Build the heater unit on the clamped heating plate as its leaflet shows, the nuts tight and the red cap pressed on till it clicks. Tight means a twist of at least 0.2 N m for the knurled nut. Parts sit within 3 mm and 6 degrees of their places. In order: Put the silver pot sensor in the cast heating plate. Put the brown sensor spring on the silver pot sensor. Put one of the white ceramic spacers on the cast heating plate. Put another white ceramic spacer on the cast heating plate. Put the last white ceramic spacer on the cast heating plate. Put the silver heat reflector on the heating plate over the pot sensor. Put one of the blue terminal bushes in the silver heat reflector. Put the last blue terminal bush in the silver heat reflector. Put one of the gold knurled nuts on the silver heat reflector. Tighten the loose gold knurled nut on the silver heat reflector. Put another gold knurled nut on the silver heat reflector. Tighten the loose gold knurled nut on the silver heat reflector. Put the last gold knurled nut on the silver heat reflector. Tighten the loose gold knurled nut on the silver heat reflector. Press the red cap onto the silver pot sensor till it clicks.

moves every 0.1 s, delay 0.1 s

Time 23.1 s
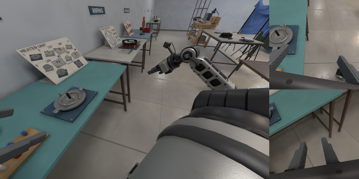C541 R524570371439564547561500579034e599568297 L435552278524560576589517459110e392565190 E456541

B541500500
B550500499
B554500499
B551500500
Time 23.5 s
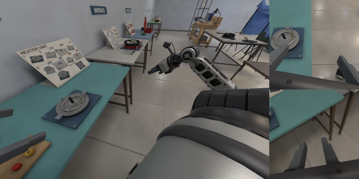C541 R524570371439564547561500579034e599568297 L435552278524560576589517459110e392565190 E457541

B543500500
B530500500
L501499498 B514500500
hold
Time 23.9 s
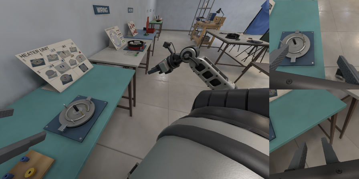C541 R524570371439564547561500579034e600568297 L435552278524560576589517458110e392565190 E457541

hold
hold
hold
hold
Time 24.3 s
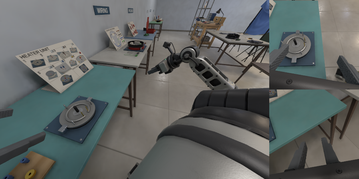C541 R524570371439564547561500579034e599568297 L435552278524560576589517458110e392565190 E456541

hold
E505500
E524501
E554503
E588504
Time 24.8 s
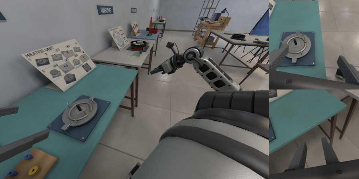C541 R531570370442564550565500576034e603568292 L438552281528560575587517454110e390565195 E459541

E617505
E635506
E641506
E633506
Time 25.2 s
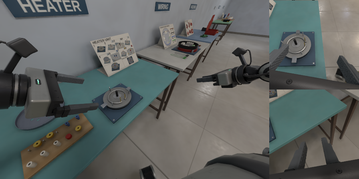C543 R594569339472564572593500536034e620567236 L470551305560560553555517418110e387565252 E488543

E612505
E580504
hold
hold
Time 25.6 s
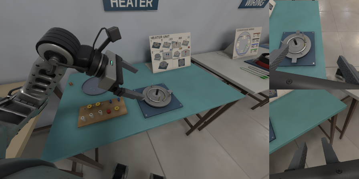C544 R631569289505564577600500493034e611567186 L505551312577560522515517403110e407564299 E513544

hold
hold
hold
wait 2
L487504508498496502496
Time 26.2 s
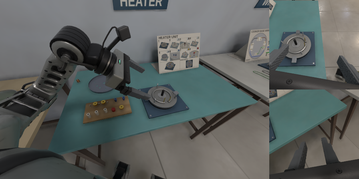C544 R635569281511564576599500486034e608567178 L510551311578560517508517402110e412564305 E517544

L474508517496492504491
L463511523494488505500
L457512528493485505494
L453514530492483505500
